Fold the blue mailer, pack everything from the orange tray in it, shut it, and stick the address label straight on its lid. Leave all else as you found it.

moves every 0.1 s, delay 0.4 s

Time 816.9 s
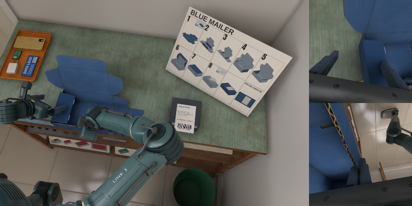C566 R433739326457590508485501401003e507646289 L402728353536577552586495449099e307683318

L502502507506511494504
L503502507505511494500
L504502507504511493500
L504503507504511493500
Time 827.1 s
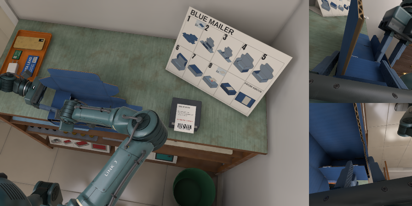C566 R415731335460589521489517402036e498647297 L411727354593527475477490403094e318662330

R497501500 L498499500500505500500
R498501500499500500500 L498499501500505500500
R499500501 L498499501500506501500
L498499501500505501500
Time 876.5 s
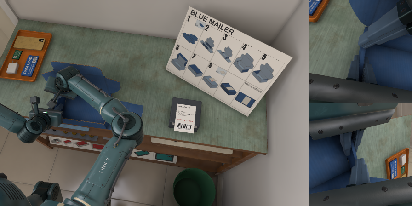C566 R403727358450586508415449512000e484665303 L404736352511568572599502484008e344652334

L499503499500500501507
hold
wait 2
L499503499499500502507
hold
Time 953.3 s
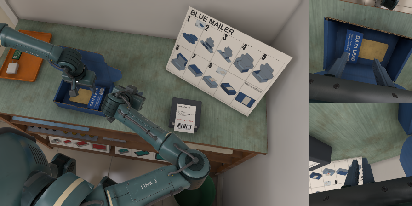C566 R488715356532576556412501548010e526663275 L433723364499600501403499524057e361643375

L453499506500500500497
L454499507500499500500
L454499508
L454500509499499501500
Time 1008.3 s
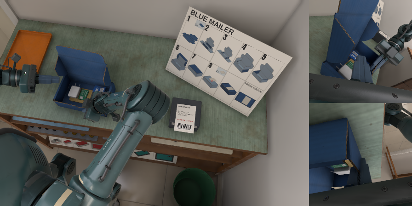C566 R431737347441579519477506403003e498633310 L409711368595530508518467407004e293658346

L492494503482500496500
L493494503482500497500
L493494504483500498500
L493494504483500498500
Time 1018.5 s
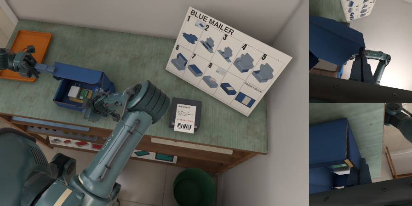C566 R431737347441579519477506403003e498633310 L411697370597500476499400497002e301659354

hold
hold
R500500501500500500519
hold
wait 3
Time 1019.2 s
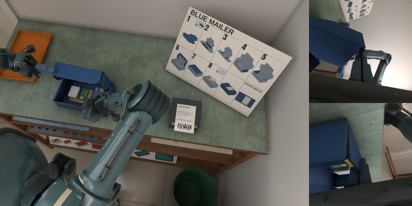C566 R431737347441579519477506403003e498633310 L411697371597499476498400496002e301659354

R506494498500499500500
R513485495
R517479494
R518477494500500500495e514481482
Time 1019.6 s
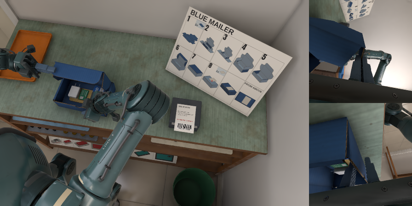C566 R431737347441579519477506403022e498633310 L411697371597499476498400496002e301659354

R519476494
R519476494500500500491e517484478
R521478495
R523480497499500500496e517490476
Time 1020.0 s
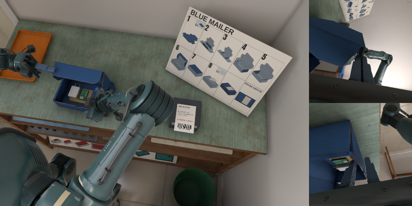C566 R437730345441579519478507403022e503625304 L411697371597499476498400496002e301660354

R524482499
R525483502500500500495
R526483505e512496481
R525484507
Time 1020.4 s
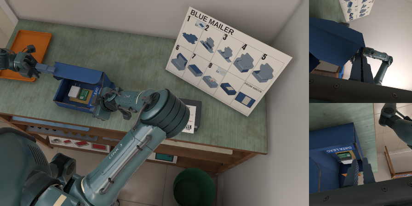C566 R446720343441579519478507403007e510619294 L411697371597499476498400496002e301659354

R518489505
R507496502e504502495
hold
hold
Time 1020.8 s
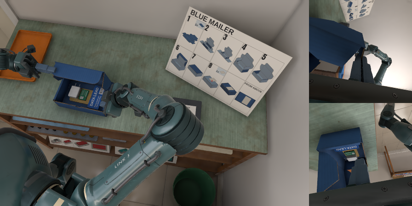C566 R457712344441579519478507403000e515616286 L411697371597499476498400496002e301659354

hold
L500503499503500500500
L500505497507500498500
L499506496510500497500
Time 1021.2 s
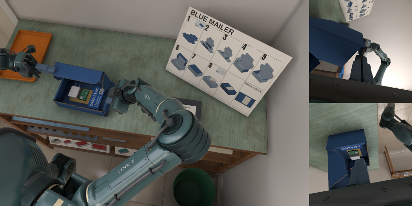C566 R460710345441579519478506403000e516617284 L412697371597499476498400496002e301659354

L499506497510500498500
L499506497510500498500
L499506497510500497500
L499506497510500497500
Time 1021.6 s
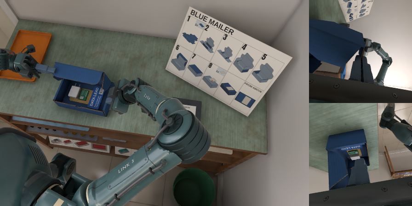C566 R460710345441579519478507403000e516617284 L411698370597499476497401488002e301660354

L500507498510500497500
L500506498509500498500
L500506497508500498500
L499506496507500498500
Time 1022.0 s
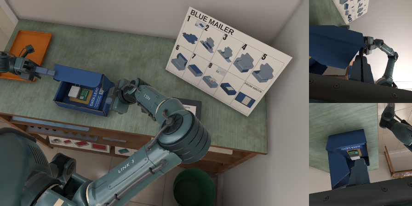C566 R460710345441579519478507403000e516617284 L411700369597500476493404473002e300661353

L499506496506500499500
L499506496506500499500
L499506496506500499500
L499506496506500498500
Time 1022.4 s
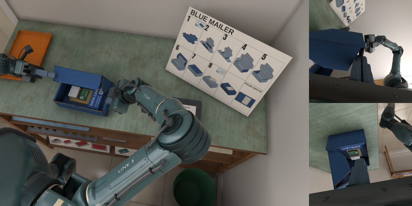C566 R460710345441579519478507403000e516617284 L411702367597500477490409460002e300662353

L499506497506500498500
L500506497505500499500
L500506497505500499500
L499507496506500499500
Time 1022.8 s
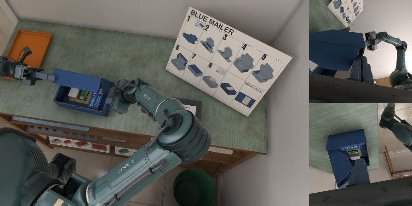C566 R460710345441579519478507403000e516617284 L410704365597500477488414451002e300663352

L500507496506500498500
L500506497506500498500
L500505498504500499500
L500503499
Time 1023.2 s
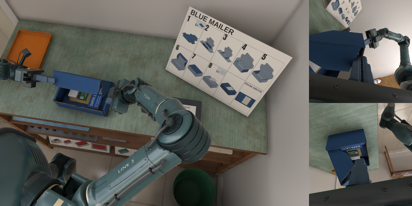C566 R460710345441579519478507403000e516617284 L410706364597500477486419443002e299664351

L500502500500500500500
hold
hold
L500502500501500500500
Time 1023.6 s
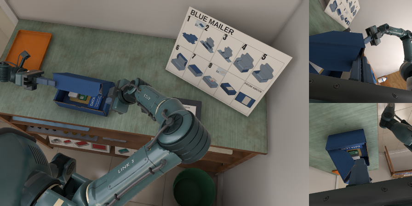C566 R460710345441579519478507403000e516617284 L410707362597500477485424437002e299665351

L500504498503500499500
L500506497504500499500
L500506497505500499500
L500507497505500499500
L500507497505500499500
L499507498505500499500
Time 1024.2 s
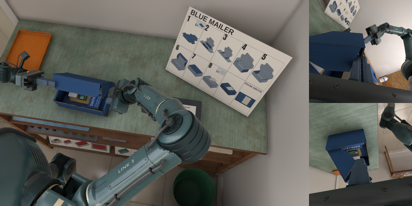C566 R460710345441579519478507403000e516617284 L410708362597500477484426434002e299666351

L499506498505500498500
L499506498505500499500
L499506498505500499500
L499506497505500499500
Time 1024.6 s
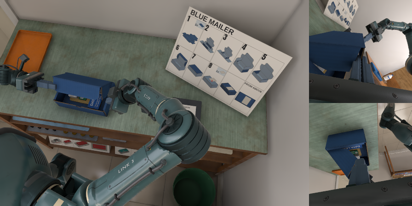C566 R460710345441579519478507403000e516617284 L409710360597500477483432428002e299667350

L499507497504500499500
L500506498504500499500e503501502
L500506499505500498500
L500506499506500498500
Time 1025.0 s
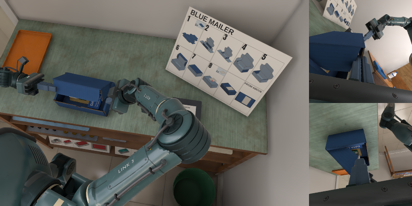C566 R460710345441579519478507403000e516617284 L409713359597500477482439423002e299668350

L500506498505500499500
L500505499505500499500
L500506499505500499500
L500506498505500498500
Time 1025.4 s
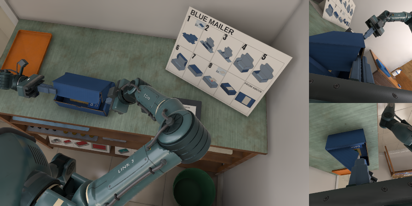C566 R460710345441579519478507403000e516617284 L409715358597500477481445419002e300669350

L500505498505500498500
L500505499505500498500
L500506499505500498500
L500505499504500499500
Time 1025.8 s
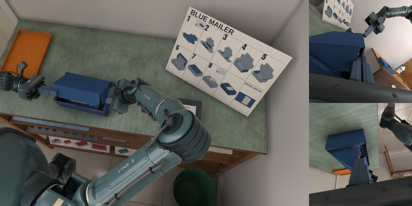C566 R460710345441579519478507403000e516617284 L409717357597500477480451415002e300670350

L500502500502500499500
hold
hold
L500501500501500499500
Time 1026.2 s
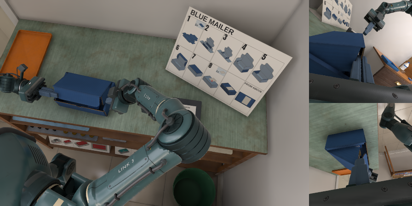C566 R460710345441579519478507403000e516617284 L408720356597500477479458412002e301671350

L500502500504500499500
L500503499505500498500
L500504499506500498500
L500504499505500498500
L499505499505501499500
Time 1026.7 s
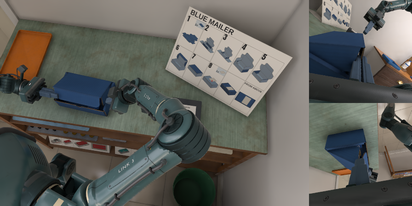C566 R460710345441579519478507403000e516617284 L408720356597500477479461411002e301672350

L499505498505501499500
L499506498505500498500
L500506498505500498500
L500505499506500498500
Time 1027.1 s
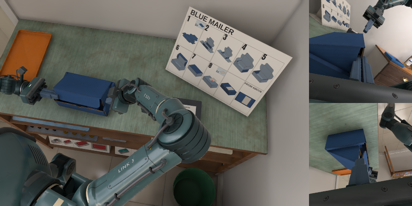C566 R460710345441579519478507403000e516617284 L408722356597500477478468408002e301673349

L500504499505500498500
hold
hold
R489501506e498505506
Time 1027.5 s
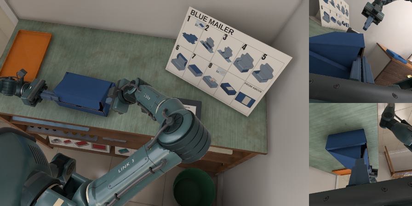C566 R460710345441579519478506403000e516617284 L408725355597500477478475406002e302675349

R479501512e495509512
R474499514 Le501499502
R474498514
R474499515e487502519
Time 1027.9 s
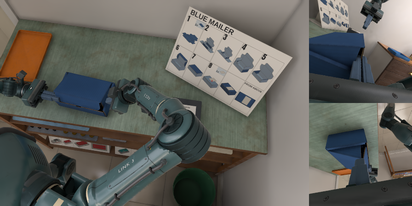C566 R460710345441579519478507403000e516618285 L408725355597500477478479405002e302675349

R475501514
R475502513
R475505512
R476509511
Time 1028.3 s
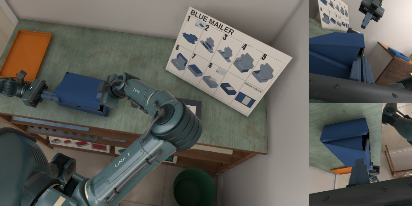C566 R448710351441579519478506403000e511619293 L408725355597500477478479405002e302675349

R479512510
R487509505
R496503502
hold
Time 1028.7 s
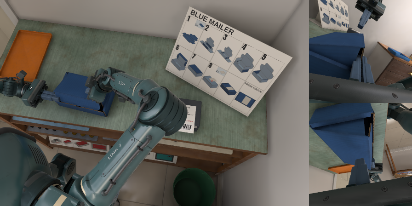C566 R437711357441579519478506403000e503621302 L408725355597500477478479405002e302675349

hold
hold
hold
hold
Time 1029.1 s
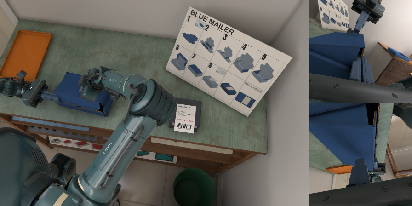C566 R433714359441579519478506403000e501622305 L408725355597500477478479405002e302675349

R501500499
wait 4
R500501500
R500502500
R500502500
R500502500
R500502500
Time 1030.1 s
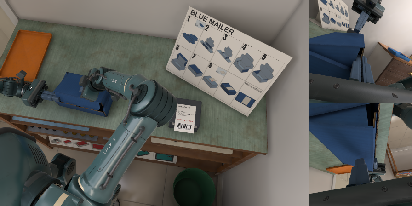C566 R433714358441579519478507403000e501622304 L408725355597500477478479405002e302675349

R500502500
R500502500
R500502500
R500502500
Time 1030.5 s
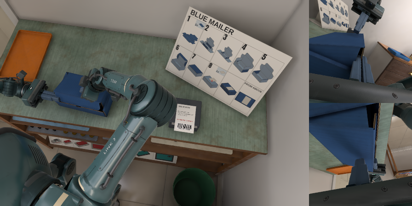C566 R433715358441579519478506403000e501623305 L408725355597500477478479405002e302675349

R500502500
R500503500
R499503500
R500499500 L500500500500500500500
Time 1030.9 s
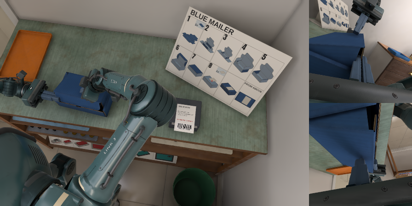C566 R433716358441579519478506403000e501624305 L408725355597500477478479405002e302675349

R500499500
hold
hold
hold
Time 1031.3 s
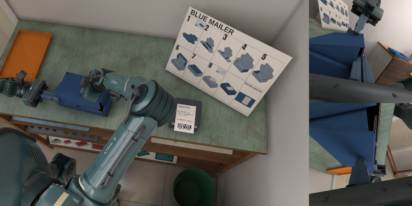C566 R433717358441579519478507403000e501624305 L408725355597500477478479405002e302675349

hold
R500502499
R499503499
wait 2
L500500499500500500514
L500499499500500500507
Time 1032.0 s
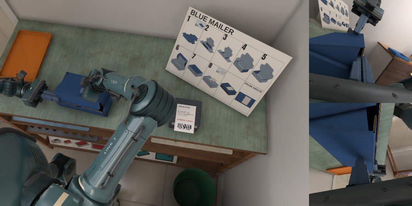C566 R433717358441579519478507403000e501624305 L408725355597500477478478405002e302675349

hold
R500502499 L500501501
hold
L499501500
L497500501
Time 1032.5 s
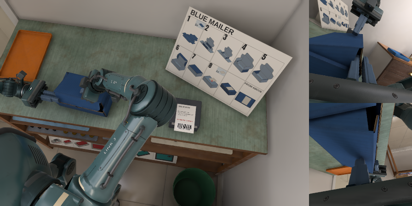C566 R433717358441579519478507403000e501624305 L408725355597500477478479405007e302675349

L494500501
L493500502
L493500502
L493499501
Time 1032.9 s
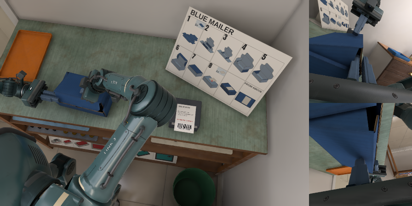C566 R433717358441579519478507403000e501624305 L408725355597500477478479405007e302675349

L494499501
L494500501
L494500502
L494500502
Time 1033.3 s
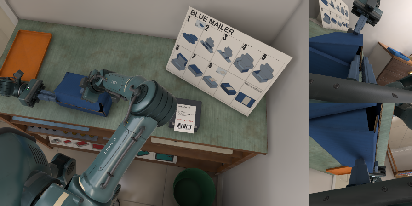C566 R433717358441579519478507403000e501624305 L404725356597500477478479405007e300673348

L494500501
L496500501
hold
hold
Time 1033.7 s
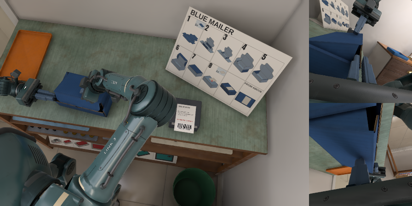C566 R433717358441579519478507403000e501624305 L402725356597500477478479405007e299672348

hold
R500504499 L495498501500500500505
R500506498 L491496502
R500507498 L489495502
R499507498 L488495502500500500503
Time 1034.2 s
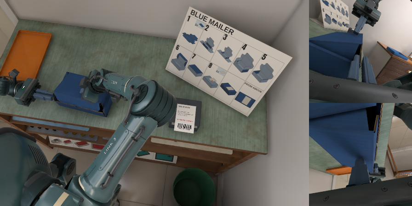C566 R433717358441579519478507403000e501624305 L401725357597500477478479405007e299672347

R499507498 L488495503
R499507499 L487495504500500500503
R499506499 L487495504
R499506499 L488495503500500500503
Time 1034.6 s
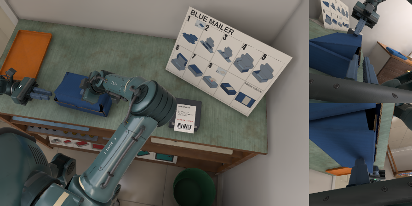C566 R433719357441579519478507403000e501625305 L397723357597500477478479405015e296669346

R499506499 L489496503
R499506499 L489496503500501499503
R499506499 L488495503
R499506499 L489495504500500500503
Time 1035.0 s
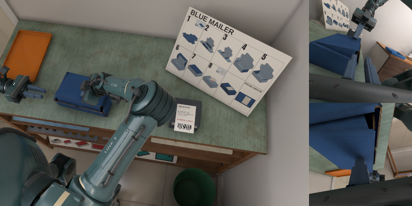C566 R432721357441579519478507403000e501627306 L391721359597501477478479405021e294665344

R499506499 L489495504
R499506499 L489495503
R499506499 L488495503
R499506499 L488496503
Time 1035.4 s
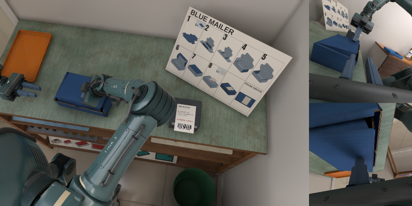C566 R432723356441579519478507403000e501628307 L386719360597500477477479405027e292663343

hold
L498499500500500500506
hold
L500500500
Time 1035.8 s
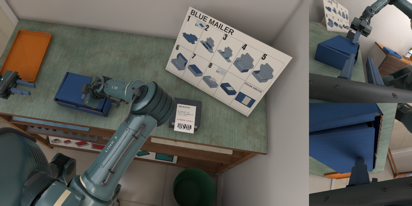C566 R432726356441579519478507403000e501630307 L381717361597500477478479405027e290660341

L500500500500500500497
hold
hold
hold
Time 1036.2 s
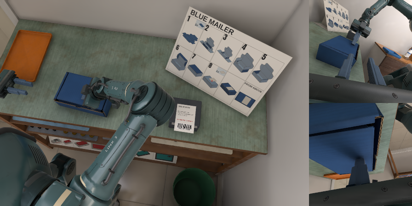C566 R432726356441579519478507403000e501630307 L380716361597500477478479405033e290659341

R500501500
R500502500
R501503500
R501503500
R501503500
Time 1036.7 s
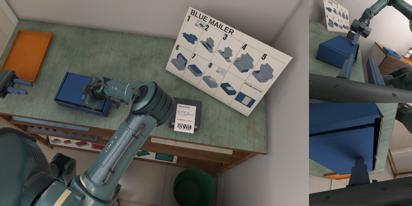C566 R432726356441579519478507403000e501630307 L380716361597500477478479405030e290659341

R501503500
R500503500
R500503500
R500503500
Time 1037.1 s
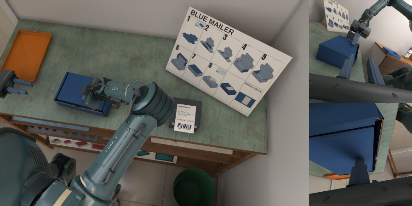C566 R432727356441579519478507403000e501631307 L380716361597500477478479405030e290659341

R500503500
R500504500
R500500500
hold
hold
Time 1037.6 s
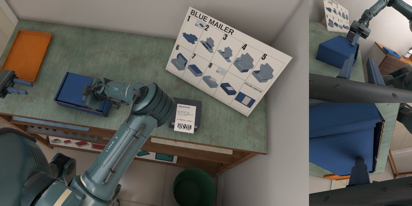C566 R432728356441579519478507403000e501632308 L380716361597500477478479405030e290659341

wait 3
R505485497501500500500
R512472493503501501514
R521474489508503501508
R526485484513504501508
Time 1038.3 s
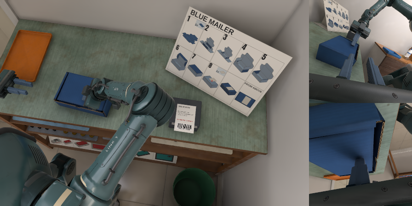C566 R432728356441579519478507403000e501631308 L380716361597500477478479405030e290659341

R529492483516504501500
R529496483516504500508
R529499483516505500500
R528500484516506499504
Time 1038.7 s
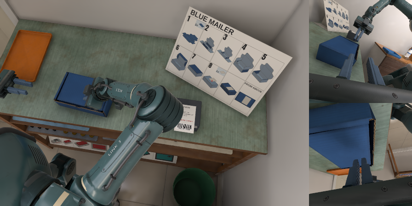C566 R439719352441576527475515404006e510624297 L380716362597500477478479405030e290659341

R529501485515506498500
R529501486515507498505
R529501487515507497500
R529501487515507496503e514529450
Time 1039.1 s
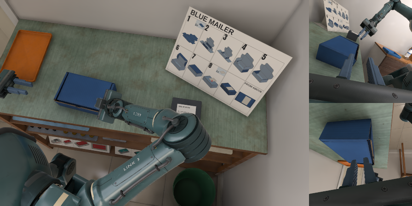C566 R452717345444566549468537413019e524629279 L380716362597500477478479405030e290659341

R528502487514508495500e510533447
R527502488513508494500e505533447 Le500499500
R527503489513508493500
R528504490513509493503e496525459
